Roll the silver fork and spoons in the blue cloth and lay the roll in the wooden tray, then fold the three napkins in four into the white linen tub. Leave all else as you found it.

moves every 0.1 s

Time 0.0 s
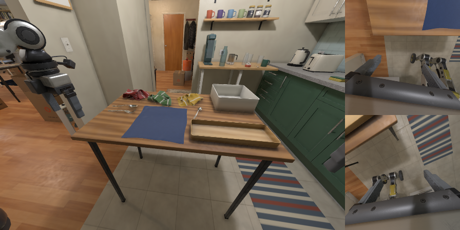C533 R603566284500600500594500465110e617501214 L411558336500600500594500465110e381518272 E520533

hold
R500498500 L500498500
R500492500e500492500 L500492500e500492500
R500485500e500484500 L500485500e500484500
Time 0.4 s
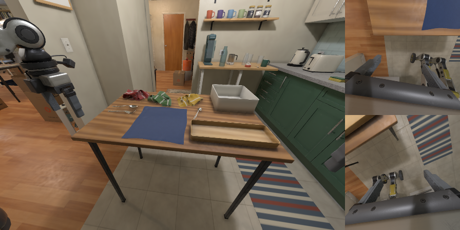C533 R603565284500600500594500465110e617502213 L412558336500600500594500465110e381519272 E520533

R500479500e500479500 L500479500e500479500
R500474500e499478500 L500474500e501478501
R500474500e499478499 L500474500e501478501
R500478500e500479500 L500478500e500479500
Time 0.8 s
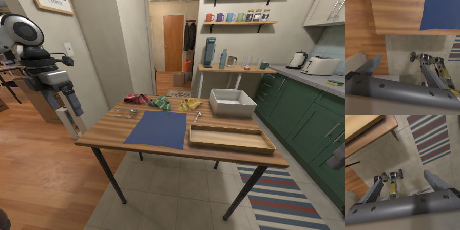C533 R603564284500600500594500465110e616501213 L412556336500600500594500465110e381519272 E520533

R500481500e500479500 L500480500e500479500
R500481500e500480500 L500481500e500480500
R500481500e500481500 L500481500e500481500
R500481500e500481500 L500481500e500481500
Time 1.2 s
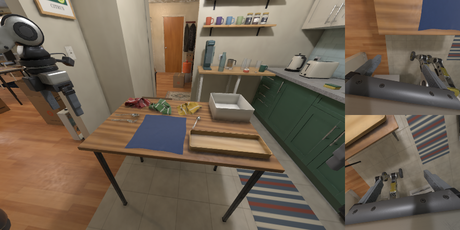C533 R603564284500600500594500465110e616501213 L412556336500600500594500465110e381519272 E520533

R500481500e500481500 L500481500e500481500
R500481500e500481500 L500481500e500481500
R500482500e501481500 L500483500e500481500
R500488500e502482501 L500488500e499483499
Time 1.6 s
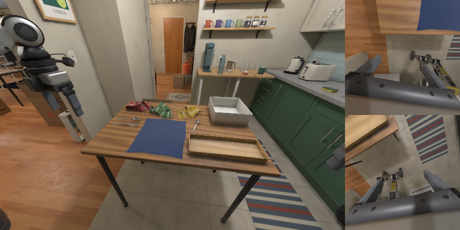C533 R603565284500600500594500465110e616501213 L412557336500600500594500465110e381519272 E520533

R500495500 L500495500
hold
hold
hold
L500499500
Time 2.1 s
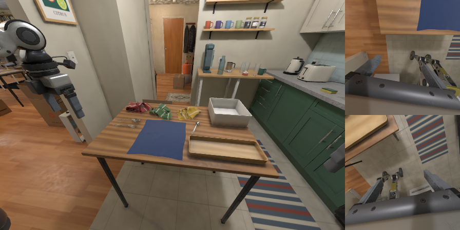C533 R603566284500600500594500465110e617501214 L412558336500600500594500465110e381518272 E520533

E498502
E482518
E457545
E433570
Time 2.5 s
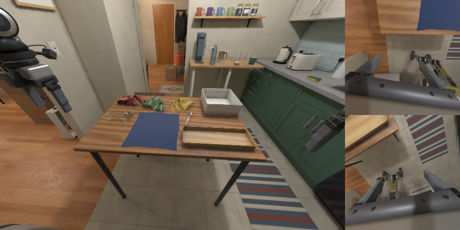C539 R597564294500600500597500474110e618499226 L401556327500600500597500474110e377516260 E515539

E425578
E439563
hold
hold
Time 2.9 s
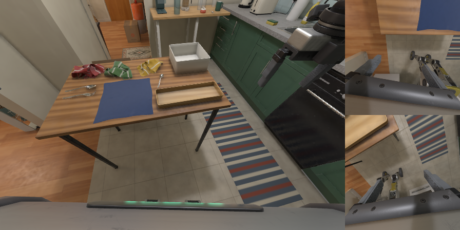C553 R579559318500600500600500498110e615494256 L381551302500600500600500499110e373511232 E501554

hold
hold
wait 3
B500500503
B500500511
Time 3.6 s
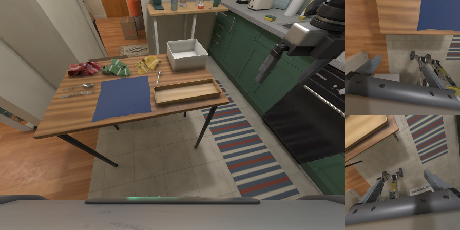C554 R578559318500600500600500499110e615493257 L380551301500600500600500500110e373511230 E500554

B500500522
R499500500 L499500499 B500500534
B500500544
R499500500 B500500554
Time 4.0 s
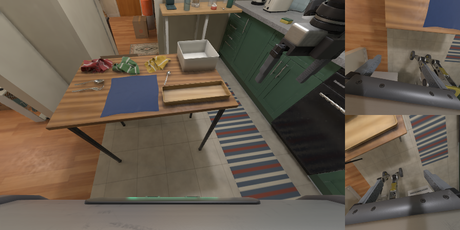C554 R578559319500600500600500499110e615493257 L380551300500600500600500500110e373511230 E500554

B500500562
R499500501 L499500499 B500500569
B500500574
B500500577
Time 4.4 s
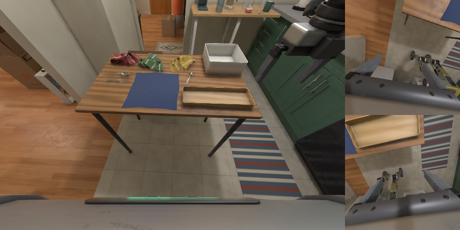C554 R578559319500600500600500499110e615493258 L380551300500600500600500500110e373511230 E500554

B500500578
B500500578
B500500575
B500500571
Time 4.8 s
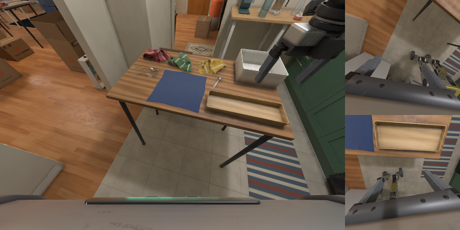C554 R578559319500600500600500499110e615493258 L380551300500600500600500500110e373511230 E500554

B500500565
B500500557
B500500548
B500500539
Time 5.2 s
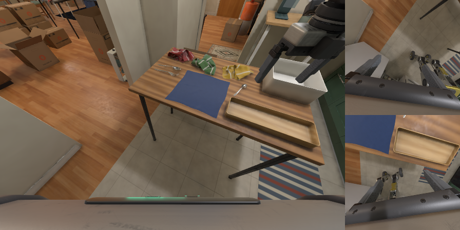C554 R578559319500600500600500499110e615493258 L380551300500600500600500500110e374511230 E500554

R501500499 L501500501 B500500528
B500500516
L501500501 B502500505
R501500500 B509500500
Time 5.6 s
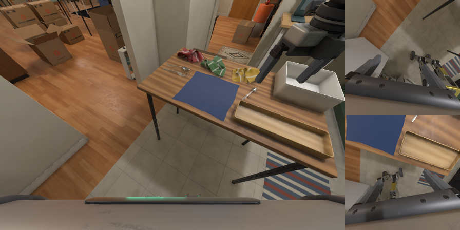C554 R578559319500600500600500499110e615493258 L380551301500600500600500500110e373511230 E500554

B521500499
B534500500
B545500501
B553500501
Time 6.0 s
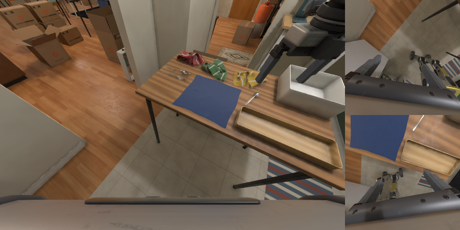C554 R578559319500600500600500499110e615494257 L380551301500600500600500500110e373511231 E500554

B559500500
B563500500
B565500501
B564500501
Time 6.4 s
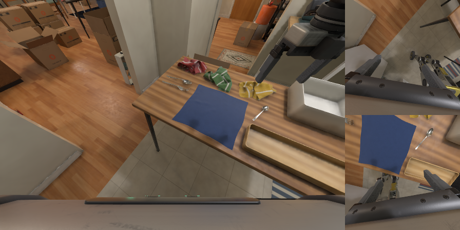C554 R578559318500600500600500499110e615493257 L380551300500600500600500500110e373511230 E500554

B559500500
B553500500
B544500500
B534500500
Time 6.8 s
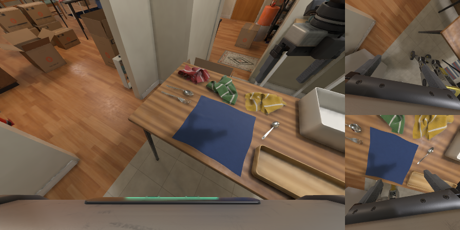C554 R578559318500600500600500499110e615493257 L380551300500600500600500500110e373511230 E500554

B523500500
B511500500
B502500494
B498500482
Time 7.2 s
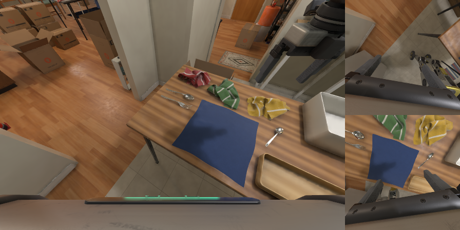C554 R578559318500600500600500499110e615493257 L380551300500600500600500500110e373511230 E500554

B499500468
R501500500 L501500502 B500500454
B501500442
R501500499 L501500501 B501500434
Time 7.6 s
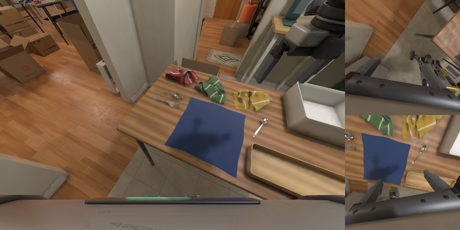C554 R578559318500600500600500499110e615494257 L380551301500600500600500499110e373511231 E500554

R501500499 B501500429
B500500427
B500500428
B500500432
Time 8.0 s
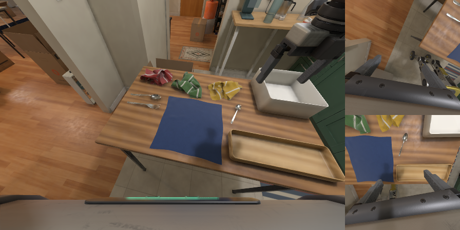C554 R578559318500600500600500499110e615494257 L380551301500600500600500500110e373511231 E500554

B500500440
B500500450
B500500463
B500500477
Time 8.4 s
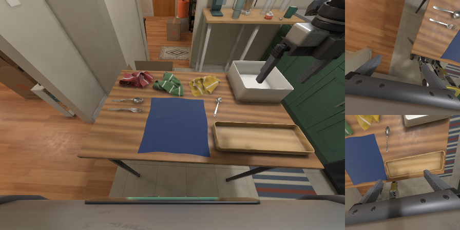C554 R578559318500600500600500499110e615494257 L380551301500600500600500500110e373511231 E500554

R499500501 L499500499 B500500491
hold
L499500499
hold
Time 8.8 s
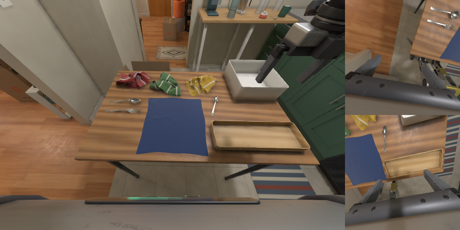C554 R578559318500600500600500499110e615494257 L380551301500600500600500500110e373511230 E500554

R500500500
hold
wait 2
L499502501500501500500
L498506503500502499500
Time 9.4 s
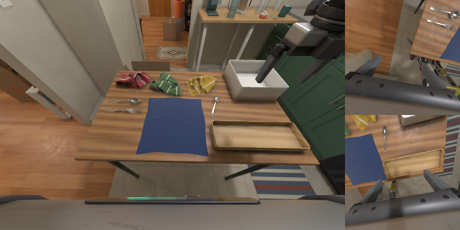C554 R578559318500600500600500499110e615493257 L380551301500600500600500499110e373511231 E500554

L497511505501504497500e496514503
L496517508502506496500e495520506
L496523511502509495500e494527509
L498528515501512494500e495529514
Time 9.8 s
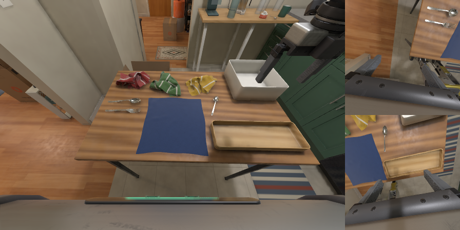C554 R578559318500600500600500499110e615493257 L378558304506600502599494490110e371520233 E500554

L501533520502514494500e495533518
L505538523502516495500
L511539528503520495500e500537527
L518541531502522495500e505536532
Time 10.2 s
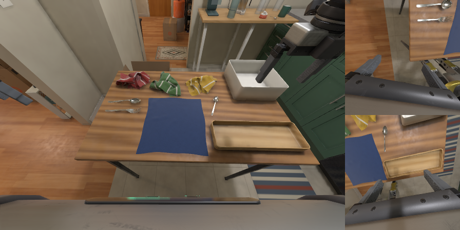C554 R578559318500600500600500499110e615493257 L381574314515599502593486465110e371535242 E500554

L525539535503525497500e509534536
L532537537503527498500e514532541
L537532538503528500500e518527543
L541527539503529502500e522521544
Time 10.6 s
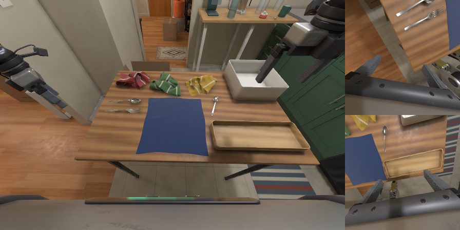C554 R578559318500600500600500499110e615493257 L394589329519598498572485432110e377549260 E500554

L543522538504530503500e524515543
L544516536504529504500e526510541
L542510532504528505500e527506537
L540506529504526506500e526502532
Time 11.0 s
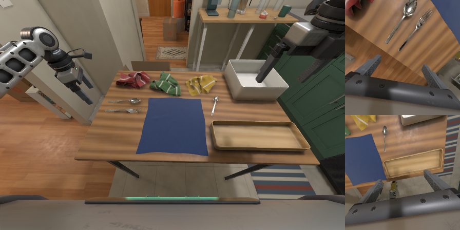C554 R578559318500600500600500499110e615493257 L412597345512599496536492407110e388554278 E500554

L535503525504522506500e524499528
L530500521504519506500e521498523
L523498516503515505500e517496518
L517498511502511504500
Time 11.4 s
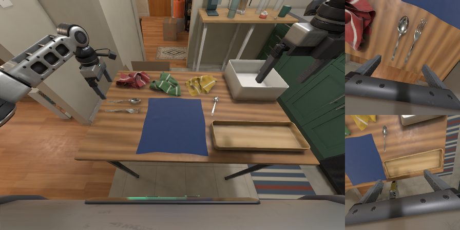C554 R578559318500600500600500499110e615493257 L426597354502600499508499400110e397553288 E500554

L510499507501507503500
hold
hold
hold
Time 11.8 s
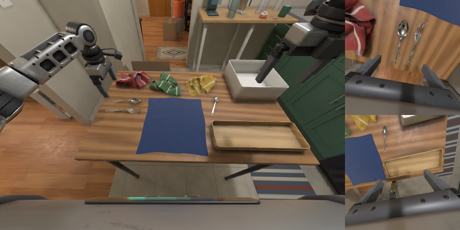C554 R578559318500600500600500499110e615493257 L428597356500600499501499400110e400552291 E500554

hold
hold
R501500500
R505499501501502500500
R512498502502504501500
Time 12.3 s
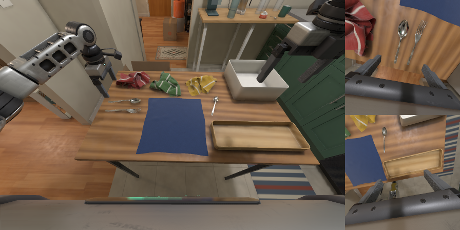C554 R580558319500600501600500497110e616494257 L428597356500600500502500400110e400552290 E500554

R519498502503505501500
R524498502504507501500 L501499500
R529498502505509502500
R534501501505511503500e514517480
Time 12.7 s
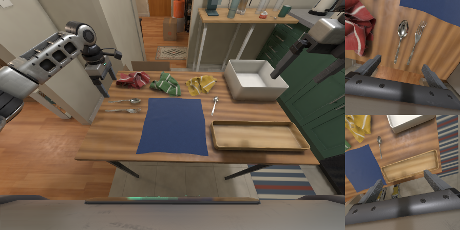C554 R591558320497600508599504486110e621499250 L428597356500600500502500400110e400552291 E500554

R537504500505511504500e514521479 L500500500
R537508499505512504500e515528479
R536513499504512505500e515535481
R532519499504512506500e513539484
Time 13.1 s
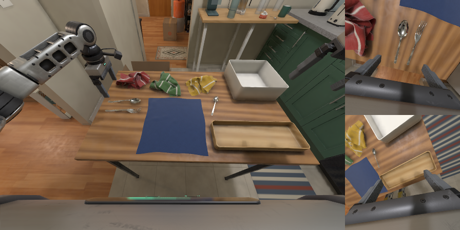C554 R606562319492598516594513469110e627511241 L428597356500600500502500400110e400552291 E500554

R527525500503511507500e510542489
R519531503502509508500e507546495
R509535507502507508500e504550501 Le500501499
R499538511501504508500
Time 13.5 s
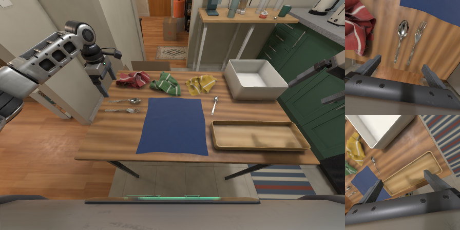C554 R613576321482596521587526459110e630531238 L428597356500600500502500400110e400552290 E500554

R487538516500501508500
R476537522500499507500
R466534526500498506500e486542530
R459531526497497504500e482535535
